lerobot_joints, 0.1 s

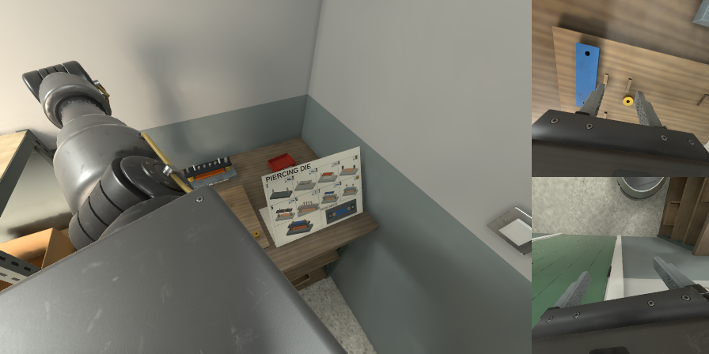R joints 120 43 -113 103 -84 21 147, 512 -342 439, 0 0 -100, 0 100 0, 110. L joints 37 97 -125 94 -2 3 -20, 54 679 83, 2 -1 -100, 96 -27 2, 53. Torso joints 938. Base. Head 52 48. Camera 99 62 803, 42 53 -74, 78 -62 0
{"right_j1.pos": 120.2, "right_j2.pos": 43.3, "right_j3.pos": -112.7, "right_j4.pos": 103.2, "right_j5.pos": -84.0, "right_j6.pos": 20.7, "right_j7.pos": 146.6, "right_grip.pos": 100, "left_j1.pos": 37.1, "left_j2.pos": 97.0, "left_j3.pos": -125.0, "left_j4.pos": 93.7, "left_j5.pos": -1.5, "left_j6.pos": 2.5, "left_j7.pos": -19.8, "left_grip.pos": 48, "t1.pos": 938.1, "forward.pos": 0.0, "left.pos": 0.0, "turn_left.pos": 0.0, "pan.pos": 51.6, "tilt.pos": 47.8}

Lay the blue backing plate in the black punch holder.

{"right_j1.pos": 120.2, "right_j2.pos": 43.3, "right_j3.pos": -112.7, "right_j4.pos": 103.2, "right_j5.pos": -84.0, "right_j6.pos": 20.7, "right_j7.pos": 146.6, "right_grip.pos": 100, "left_j1.pos": 36.0, "left_j2.pos": 95.2, "left_j3.pos": -127.0, "left_j4.pos": 92.7, "left_j5.pos": 1.6, "left_j6.pos": 1.9, "left_j7.pos": -20.7, "left_grip.pos": 48, "t1.pos": 938.1, "forward.pos": 0.0, "left.pos": 0.1, "turn_left.pos": 0.0, "pan.pos": 51.6, "tilt.pos": 47.8}
